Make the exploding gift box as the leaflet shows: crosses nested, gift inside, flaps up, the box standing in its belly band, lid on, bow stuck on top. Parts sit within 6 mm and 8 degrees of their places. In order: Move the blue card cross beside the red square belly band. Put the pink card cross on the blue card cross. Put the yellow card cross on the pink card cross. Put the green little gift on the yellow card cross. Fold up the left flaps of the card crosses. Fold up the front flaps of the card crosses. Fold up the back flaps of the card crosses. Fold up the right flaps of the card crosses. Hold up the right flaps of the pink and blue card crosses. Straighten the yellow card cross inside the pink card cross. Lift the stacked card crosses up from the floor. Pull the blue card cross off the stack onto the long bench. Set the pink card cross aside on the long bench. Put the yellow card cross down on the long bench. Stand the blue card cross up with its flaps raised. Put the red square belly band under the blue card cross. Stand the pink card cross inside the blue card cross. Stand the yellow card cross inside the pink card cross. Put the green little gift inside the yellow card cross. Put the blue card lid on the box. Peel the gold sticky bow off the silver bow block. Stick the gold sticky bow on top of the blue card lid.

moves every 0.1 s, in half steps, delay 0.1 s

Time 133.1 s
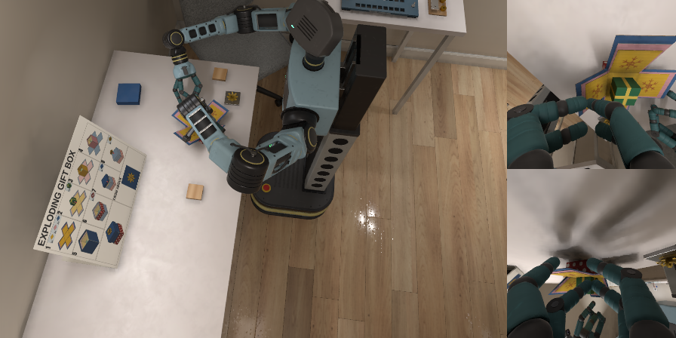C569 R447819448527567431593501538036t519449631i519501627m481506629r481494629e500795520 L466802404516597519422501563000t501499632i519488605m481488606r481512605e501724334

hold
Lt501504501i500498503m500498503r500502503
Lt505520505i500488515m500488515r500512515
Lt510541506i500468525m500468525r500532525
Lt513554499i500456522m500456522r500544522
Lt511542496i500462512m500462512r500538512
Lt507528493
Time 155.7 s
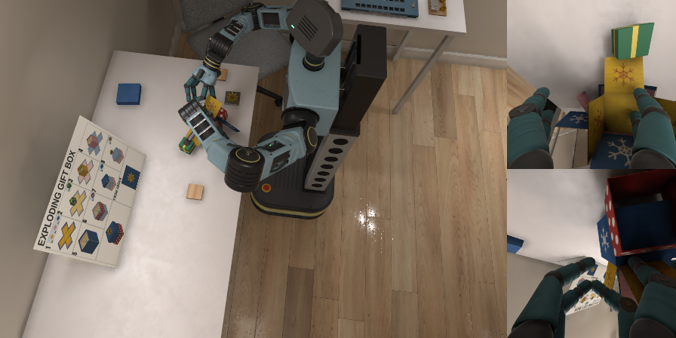C569 R451802434452566442578502437045t519498629i519559631m481506628r481493629e508798528 L466809404516597519422500563112t519566631i519434631m481434631r481566631e498726336

Rm500492497
Ri500499501m500493498 Lr500499501
Ri500498501m500494498 L506502506
R499500497i500499501m500495498
Rm500496498
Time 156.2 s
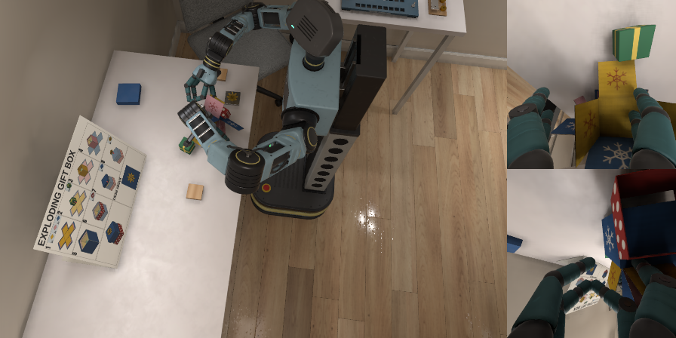C569 R451802435452565441578501438049t519498629i519563630m481505629r481493629e508798529 L466809404516596521422500562112t519566631i519434631m481434631r481565631e499726335

Ri500499501 L503502502r500499500
Ri500499501
Ri500498501 L506502506r500501500
Ri500498502 L504502508
Ri500499501
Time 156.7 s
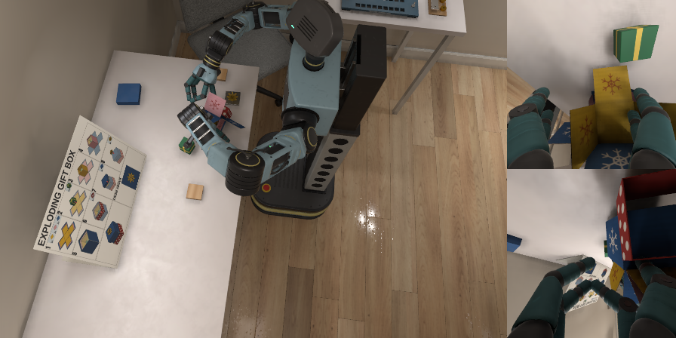C569 R451802435453564440579501439054t519498629i519567629m481506629r481493629e509799530 L466810403517596522421500562112t519566631i519434631m481434631r481564632e499727334

Lr500502499
L504502505r500502499
Ri500500501 L504504505
hold
Ri500499501
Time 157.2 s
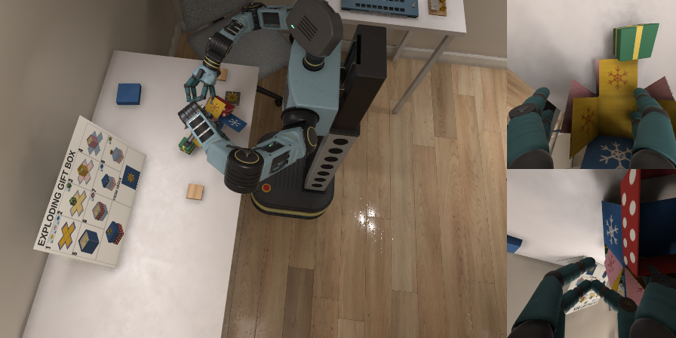C569 R451802434452565441578501438055t519498629i519569629m481506629r481493629e508799529 L466811404517596520422500562112t519566631i519434631m481434631r481567631e498726335

Ri500499500
Ri500499501 L504500505r500500499
Ri500499501 L504502505r500499500
Ri500499501
L502502501
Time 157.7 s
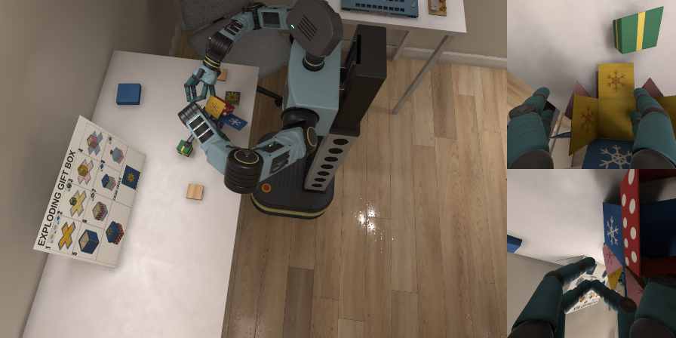C569 R451802434452565441578501438056t519498629i519570629m481506629r481493629e508799529 L466811404517596521422500562112t519566631i519434631m481434631r481566631e498726335

Ri500500501
Ri500500501 L502502501
Ri500499501 L504502505
Ri500499500 L504502505r500501500
Ri500499500 L504502505
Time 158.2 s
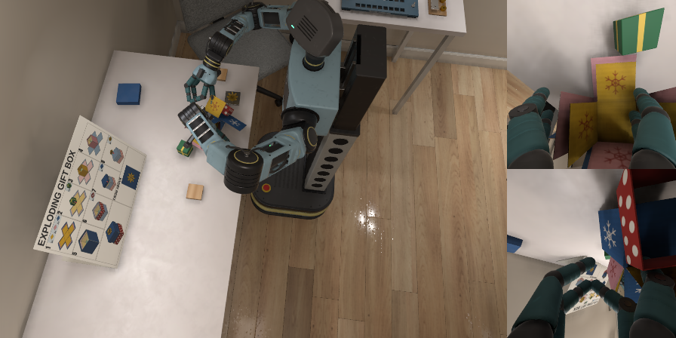C569 R451802435452565441579501438059t519498629i519573629m481506629r481493629e508798529 L466812404517596521422500562112t519566631i519434631m481434631r481566631e498727335

hold
Ri500500501 L504502501
Ri500500501
L503502502
L502502504
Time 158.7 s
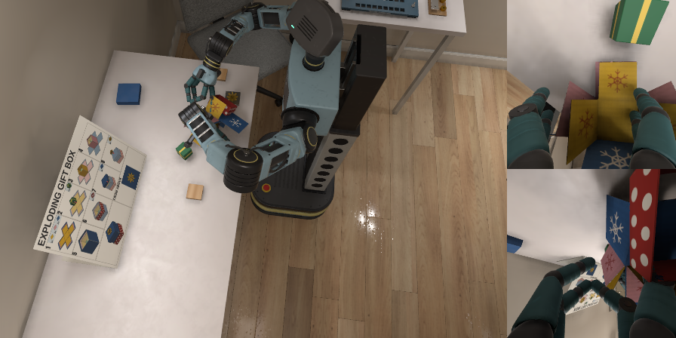C569 R451802434452566442578502438060t519498629i519574628m481506629r481493629e508798529 L466812404516597520422500562112t519566631i519434631m481434631r481566631e498727336

Ri500500499 L502502504
Ri500500499
Ri500501500
Ri500500501 L503502502
Ri500499501 Lr500498501
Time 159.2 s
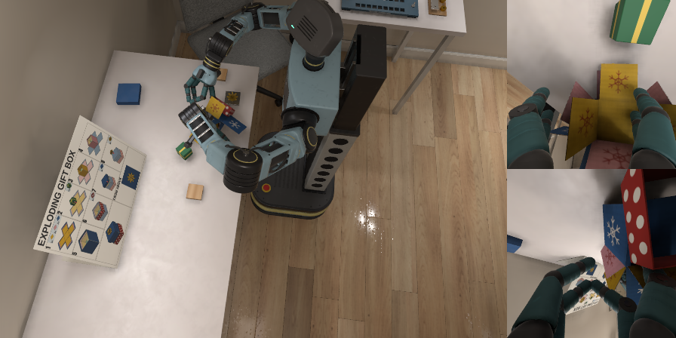C569 R451802434452566442578502438062t519498629i519575627m481506629r481493629e508798529 L466812404516597520422500563112t519566631i519434631m481434631r481567631e497727336

Ri500499501
L503504502
Ri500500499
hold
hold
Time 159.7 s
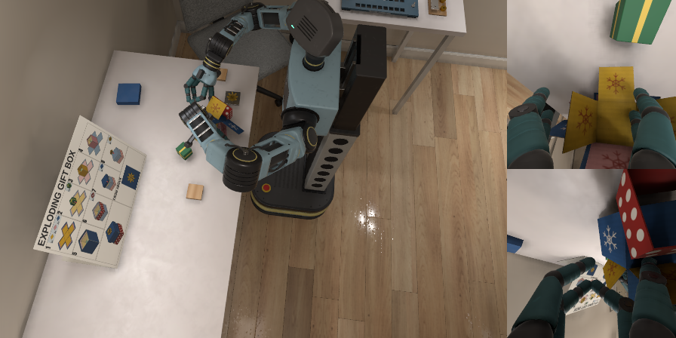C569 R451802434452566442578502437062t519498629i519576628m481506629r481493629e508798528 L466813404516597520422500563112t519566631i519434631m481434631r481566631e497727336

hold
L502502501r500499500
hold
L502502501
hold
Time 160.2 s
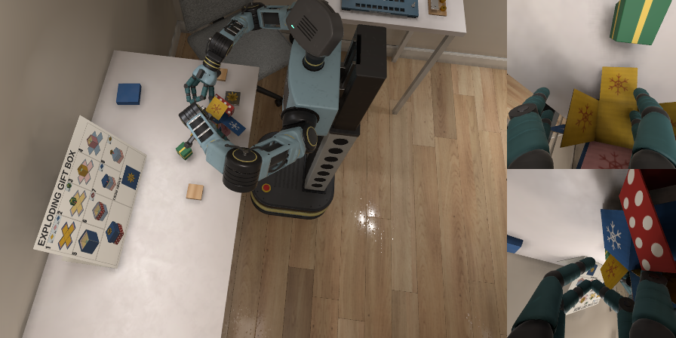C569 R451802434452566442578502437064t519498629i519578627m481506629r481493629e508798529 L466813404516597520422500563112t519566631i519434631m481434631r481566631e497727336

L503504502
hold
hold
hold
L503502502
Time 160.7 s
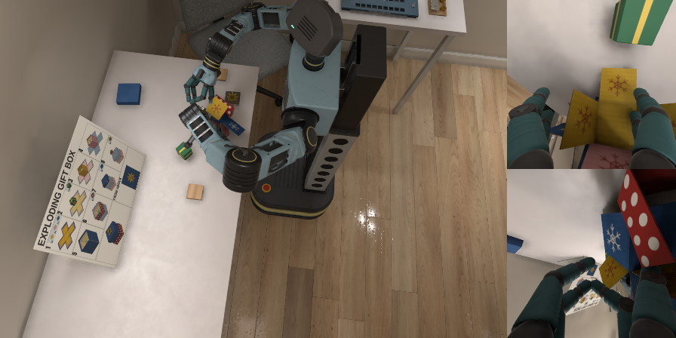C569 R451802434452566442578502438064t519498629i519578627m481506629r481493629e508798529 L466814404516597521422500563112t519566631i519434631m481434631r481566631e497727336

L503502502
L502502501
Ri500498501
L503504502
hold
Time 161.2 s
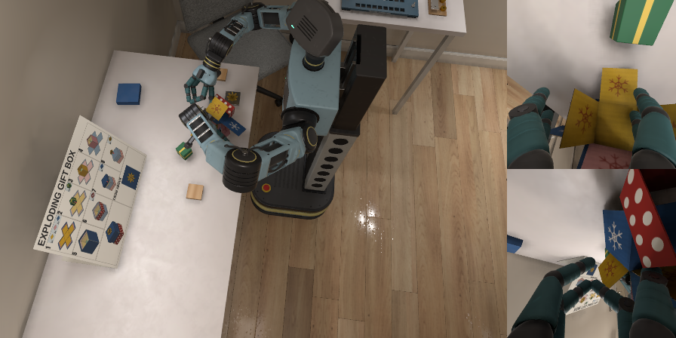C569 R451802434452566442578502438064t519498629i519577627m481506629r481493629e508798529 L466814404516597521422500563112t519566631i519434631m481434631r481566631e497727336

Ri500499501
hold
Ri500500501
L503502499
Lr500499501
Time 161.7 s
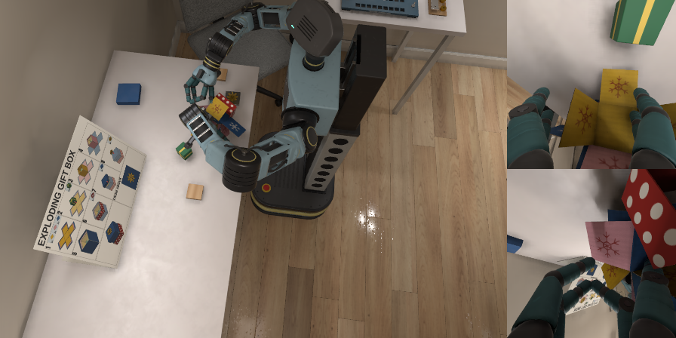C569 R451802434452565442578502438065t519498629i519579626m481506629r481493629e508798529 L466814404516596521422500563112t519566631i519434631m481434631r481566631e497727336

L503502502
Rt499499500 L502502501
Rt499498500
Ri500499501 L503502502
Rt500497501 Lt500502499r500501499
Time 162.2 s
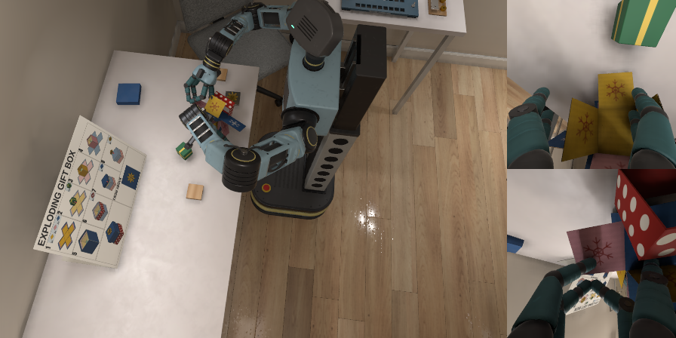C569 R451802435452566442578502437064t518498628i519578626m481506629r481493629e508798529 L466815404517597520422500562112t519565632i519434631m481434631r481565632e496727336

hold
Rt501498502
Rt501500501i500499501
hold
Rt501501500
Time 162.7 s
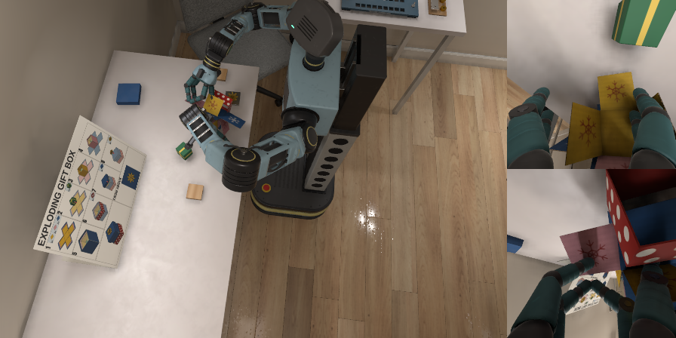C569 R451802435452566442578502438066t519497629i519579626m481506629r481493629e508798529 L466815404517597520422500562112t519565631i519434631m481434631r481566631e496727336

hold
Rt500501500
Rt499500500
hold
Rt499498500
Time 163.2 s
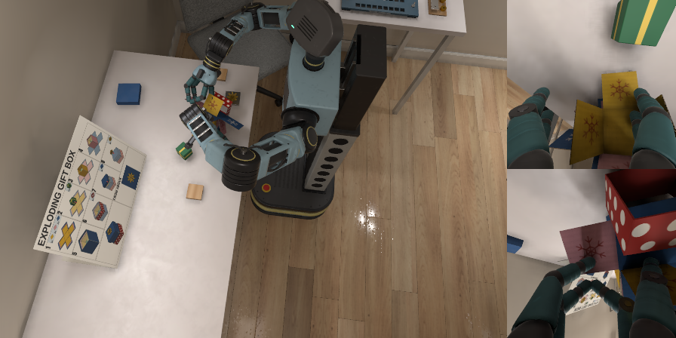C569 R451802435452566442578502437064t519498629i519579626m481506629r481493629e508798529 L466815404516597520422500563112t519566631i519434631m481434631r481566631e496727336

hold
hold
hold
Rt501501500 Lr500499501
hold
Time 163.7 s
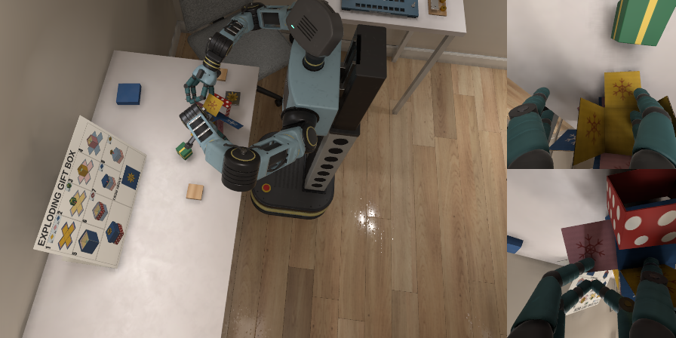C569 R451802434452566442578502437065t518497629i519578626m481506629r481493629e508798529 L466815404516597520422500563112t519566631i519434631m481434631r481567631e496727337

hold
hold
Rt500499501
hold
hold
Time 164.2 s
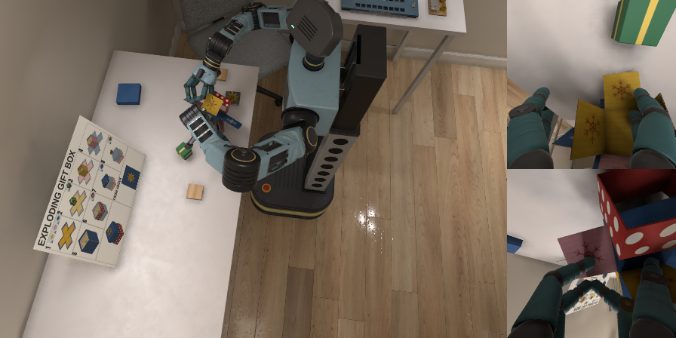C569 R451802434452566442578501438064t519498628i519578626m481506629r481493629e508798529 L466815404516597520422500562112t519566631i519434631m481434631r481565632e496727336

Rt499499500
hold
R503500502 L501494503r500501499e496502502
R507500507 L499488502
R515500514t501500500 L500478500e500508493
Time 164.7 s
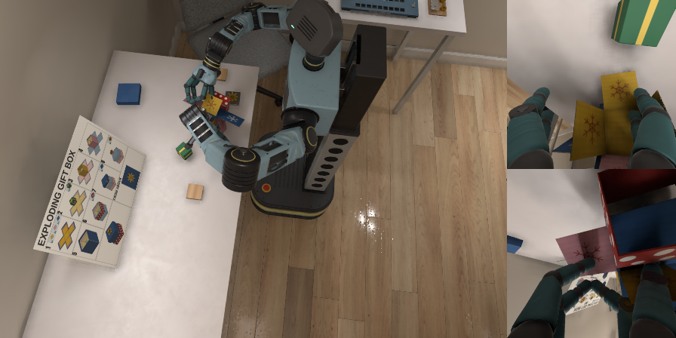C569 R451802435452566442578501438065t518497629i519578626m481506629r481493629e508798529 L466815404516597520422500563112t519566631i519434631m481434631r481566632e496727336

R520498520 L499470497
R523498527 L501466496e507508486
R525498528 L501466496
R524498530 L499466494
R524496530 L498466496
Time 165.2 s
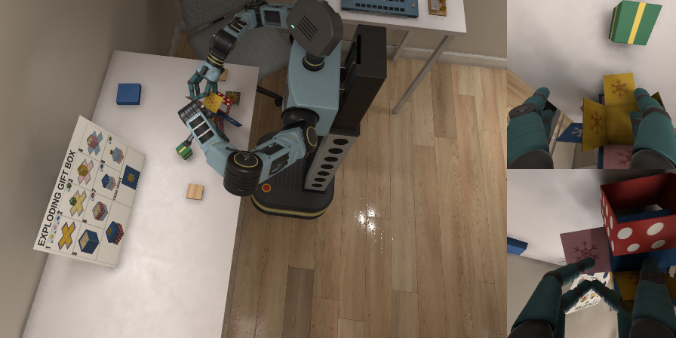C569 R454802438451566442577502437064t519497629i519577627m481506629r481493629e511798533 L466810403516597519422500563112t519566631i519434631m481434631r481567631e498728334

R523498527 L498464496
R523498527 L498464496
R523498527 L498464496
R523498527 L497464498
R525498528 L498462499
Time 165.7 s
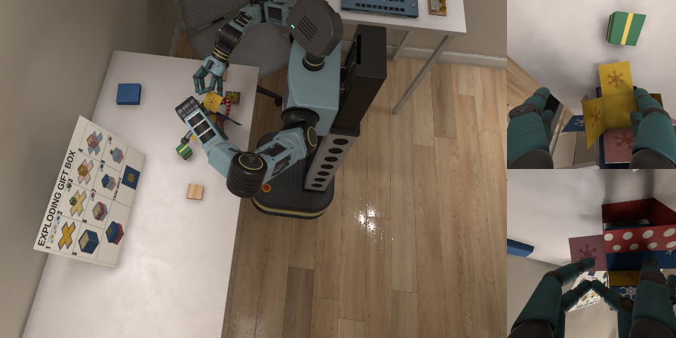C569 R459802444451565442577502437064t519497629i519577627m481506629r481493629e516797538 L465803402516597519422500563112t519566631i519434631m481434631r481567631e500727332

R525498528 L499464497
R525498528 L499464497
R525498528 L498464496
R523498527 L498466496
R521500523 L501470496
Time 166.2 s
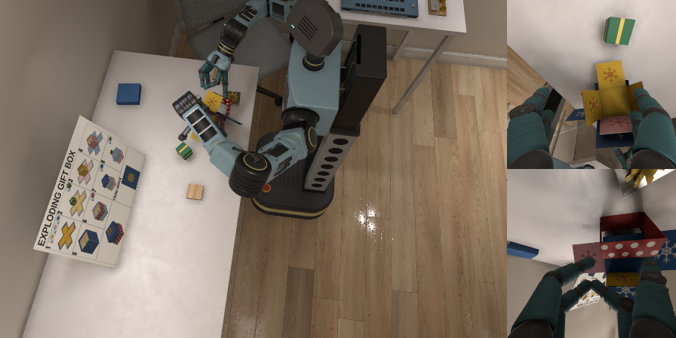C569 R463801450451565442577502437064t519497629i519577627m481506629r481493629e523795544 L464795402516597519422500563112t519566631i519434631m481434631r481567631e502725332

R516500515 L502476497
R512498510 L501480498
R509498508
hold
L503498499
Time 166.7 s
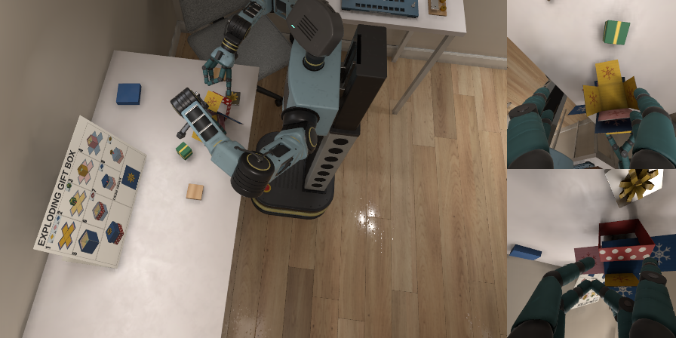C569 R466801453451566442577502437064t519497629i519577627m481506629r481493629e527793548 L464790401516597519422500563112t519566631i519434631m481434631r481567631e503724332

hold
hold
hold
hold
hold
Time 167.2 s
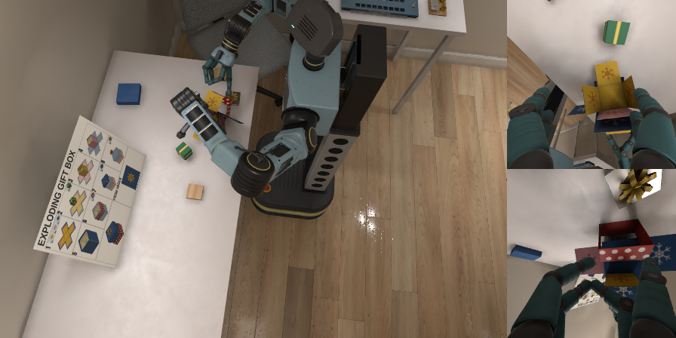C569 R467801454451566442577502437064t519497629i519577627m481506629r481493629e527793548 L464790401516597519422501563112t519566631i519434631m481434631r481567631e504724332

hold
hold
hold
hold
hold
